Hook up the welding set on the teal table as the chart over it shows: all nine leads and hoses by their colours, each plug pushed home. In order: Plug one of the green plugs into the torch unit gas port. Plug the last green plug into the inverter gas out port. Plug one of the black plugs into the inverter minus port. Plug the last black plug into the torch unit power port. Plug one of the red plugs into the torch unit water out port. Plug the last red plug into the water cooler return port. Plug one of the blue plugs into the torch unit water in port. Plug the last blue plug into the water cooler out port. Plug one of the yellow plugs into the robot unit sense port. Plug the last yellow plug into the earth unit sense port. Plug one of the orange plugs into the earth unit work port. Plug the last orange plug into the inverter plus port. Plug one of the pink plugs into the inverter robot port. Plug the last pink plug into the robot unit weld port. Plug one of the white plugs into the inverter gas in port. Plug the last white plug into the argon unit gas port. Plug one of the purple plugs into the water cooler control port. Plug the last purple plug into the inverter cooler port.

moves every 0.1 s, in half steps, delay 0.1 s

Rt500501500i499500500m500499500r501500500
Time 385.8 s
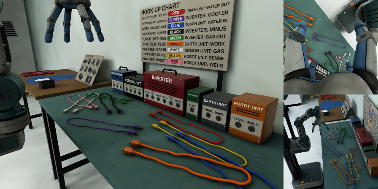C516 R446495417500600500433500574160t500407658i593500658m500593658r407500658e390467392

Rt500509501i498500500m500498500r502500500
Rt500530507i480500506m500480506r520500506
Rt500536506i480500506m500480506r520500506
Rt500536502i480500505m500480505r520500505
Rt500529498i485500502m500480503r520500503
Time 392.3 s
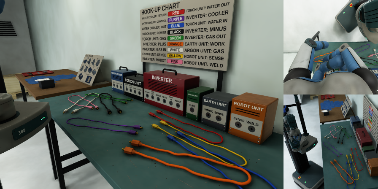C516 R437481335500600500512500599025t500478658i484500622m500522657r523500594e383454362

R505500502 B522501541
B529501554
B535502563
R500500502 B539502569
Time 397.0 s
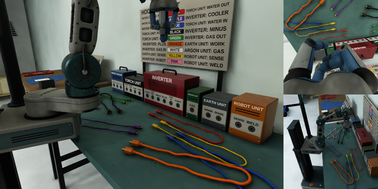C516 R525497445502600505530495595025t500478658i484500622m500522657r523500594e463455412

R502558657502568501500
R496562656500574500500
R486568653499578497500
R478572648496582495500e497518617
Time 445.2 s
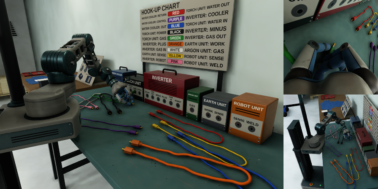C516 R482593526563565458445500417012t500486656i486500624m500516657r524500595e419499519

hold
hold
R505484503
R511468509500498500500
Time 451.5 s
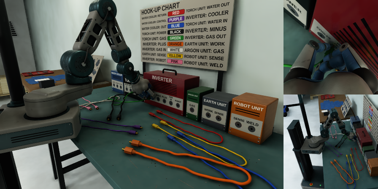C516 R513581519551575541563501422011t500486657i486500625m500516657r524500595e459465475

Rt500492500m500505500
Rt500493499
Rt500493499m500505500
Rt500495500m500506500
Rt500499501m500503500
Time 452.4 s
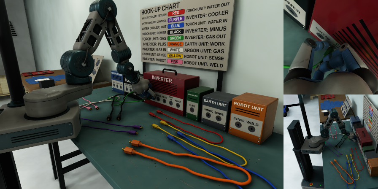C516 R513581519552574542563500422025t500479657i485500624m500523657r524500595e460465475

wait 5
R497496498
R490494494498500503500
R483496490495500504500
R480500487495500504500t500499501
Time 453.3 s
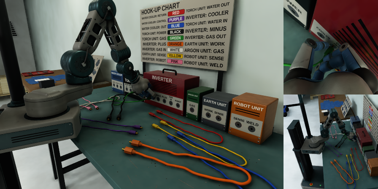C516 R512580519551575541563500422024t500480657i486500624m500523657r524500595e459465474

R482504488495498504500
R483506489m500499501
R486508492501500498500t500499500
R490510494506500494500
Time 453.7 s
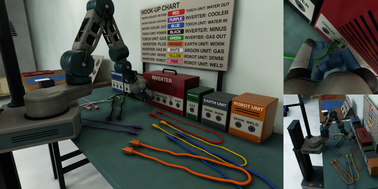C516 R508581516549577540563500423025t500479658i486500624m500523657r524500595e457463473

R493508496
hold
hold
hold
hold
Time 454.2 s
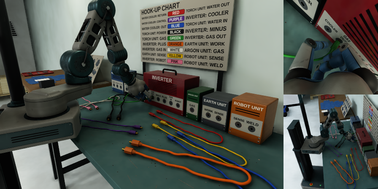C516 R507582516551575542563500423025t500478658i486500624m500522658r524500595e458464475

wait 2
Rt500508500m500495500
Rt500507501m500491498
Rt500508501m500491497
Rt500507500m500490496
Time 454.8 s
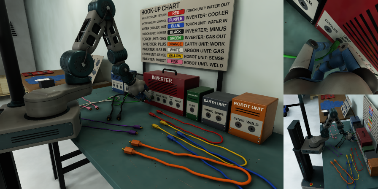C516 R507582515551575542563500423014t500484658i486500624m500518657r524500595e458464475

Rt500506499m500489495
Rt500509497m500489495
Rt500512495
Rt500514493
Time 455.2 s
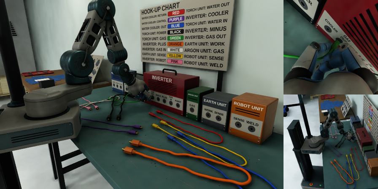C516 R507582515551575542563500423009t500488659i486500624m500516657r524500595e458464475

Rt500516491m500489494
Rt500514491
R505498503t500510492
hold
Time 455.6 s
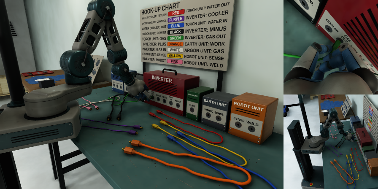C516 R507583515551575542563500423003t500494656i486500624m500516657r524500595e458464475

hold
R506496501
R511494501
R512494502
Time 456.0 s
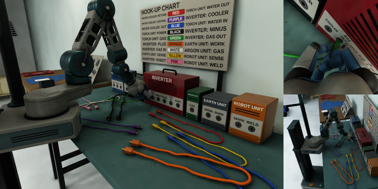C516 R507582515551575541563500422003t500493655i486500624m500516656r524500595e458464475

R513496505
R517496507
R518496508
R519494511t500496504
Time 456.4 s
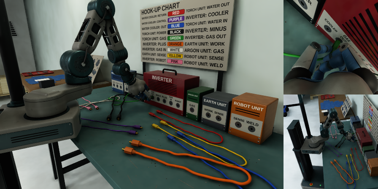C516 R507582515550576541563500422003t500493655i486500624m500515656r524500595e458464474

R521494512t500495505
hold
Rt500496503
R514494512t500502500
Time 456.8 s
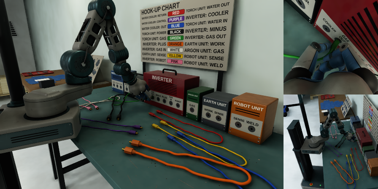C516 R509583515550576541563500422007t500485661i486500624m500511654r524500595e459464474

Rt500507496
hold
R510494510t500506495
R506496501t500508494
R504496497t500511493
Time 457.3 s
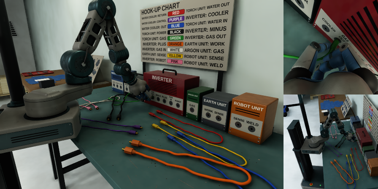C516 R509583515551576541563500422006t500486659i486500624m500511653r524500595e459464474

Rt500516491
Rt500519490
Rt500518491
hold
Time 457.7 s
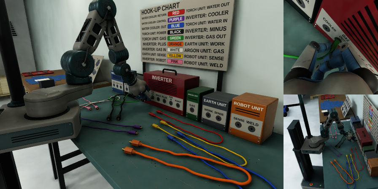C516 R508583515551576542563500423004t500488658i486500625m500511654r524500596e459464474

Rt500492499m500505500
Rt500492500m500505500
Rt500492499m500505500
Rt500493499m500505500
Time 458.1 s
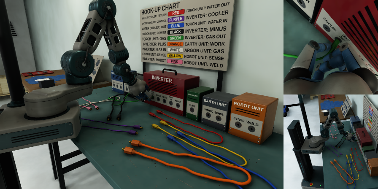C516 R509583515551575542564500423011t500485656i486500624m500515654r524500596e459464474

Rt500493498m500505500
Rt500491500m500505500
Rt500496502m500505500
Rt500501502m500503501
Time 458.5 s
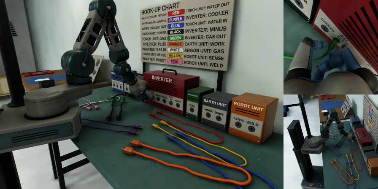C516 R509582515551575542563500423028t500474656i486500624m500521654r524500596e459464474

Rt500504501m500501502
Rm500498502
hold
Rt500501500m500499501
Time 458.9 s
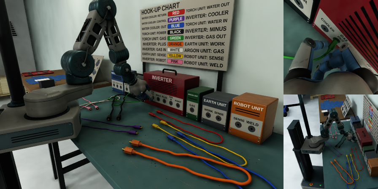C516 R509582515551575542563500423027t500477657i486500624m500523656r524500596e459464474

Rm500500501
hold
R496498500
R490494501498500503500
R487496502499500502500
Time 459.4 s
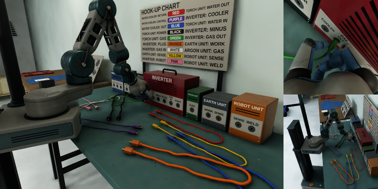C516 R509582515551575542563500423025t500478657i486500624m500522657r524500596e459464474

R488504500502500497500
R492510498
hold
R500502500501500498500
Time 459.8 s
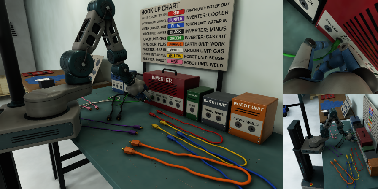C516 R506583515552575542563500423025t500478657i486500624m500522657r524500596e458465475

hold
hold
Rt500507502m500495501
Rm500492499
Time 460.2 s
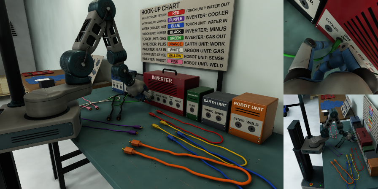C516 R507583515552574542563500423025t500478657i486500624m500522657r524500596e458465475

Rt500508501m500491498
Rt500508499m500490496
Rt500506498m500489495
Rm500488494
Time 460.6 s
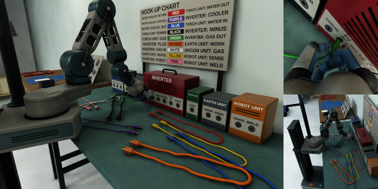C516 R507583515552574542563500423006t500488659i486500624m500514656r524500596e458465475

Rm500488494
Rt500503499m500488494
R497498501t500504498
Rt500506497
